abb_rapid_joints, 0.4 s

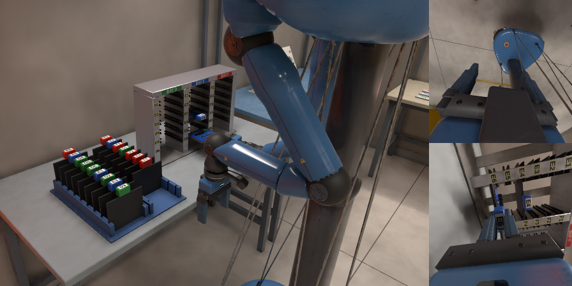R joints 12 -11 68 147 -37 -62, 515 -233 79, 99 12 0, 0 0 100, 20. L joints 0 -49 140 0 -92 0, 150 216 124, 0 0 -100, 0 -100 0, 94. Torso joints 806. Base. Camera -376 886 792, 56 -69 -45, -76 -64 5
T_ROB_R: MoveAbsJ [12.0,-10.6,68.5,147.0,-37.0,-62.3], vmax, fine, tool0;
T_ROB_R: g_MoveTo 19.5;
T_ROB_L: MoveAbsJ [-0.4,-48.7,140.4,-0.1,-91.9,0.4], vmax, fine, tool0;
T_ROB_L: g_MoveTo 94.0;
Set_torso [806.0];
Set_base [0.0,0.0,0.0];

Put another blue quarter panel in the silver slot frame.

T_ROB_R: MoveAbsJ [9.1,2.0,55.3,152.0,-36.7,-66.8], vmax, fine, tool0;
T_ROB_R: g_MoveTo 0.5;
T_ROB_L: MoveAbsJ [-0.2,-48.9,140.5,-0.1,-91.6,0.3], vmax, fine, tool0;
Set_base [0.1,0.1,0.0];
